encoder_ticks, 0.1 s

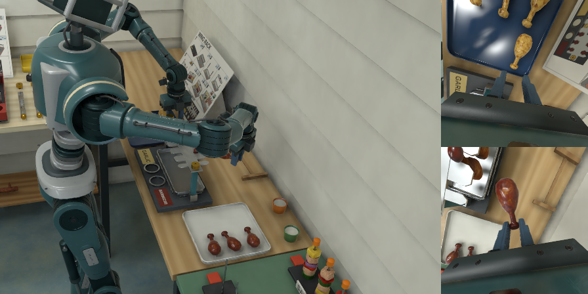R joints 92 38 -107 91 -83 63 -74, 506 -143 155, 5 21 -98, 82 56 16, 20. L joints 92 49 -119 111 77 -66 -19, 405 231 88, 2 5 -100, 99 11 3, 34. Torso joints 499. Base. Camera -150 -1492 1209, 33 76 -56, 93 -34 9
3096,2482,834,3088,1105,2769,1205,20,3090,2610,696,3316,2929,1296,1837,34,499,0,0,2048

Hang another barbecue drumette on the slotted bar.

3088,2407,835,3023,1107,2833,910,18,3061,2587,675,3277,2923,1331,1734,34,499,0,0,2048
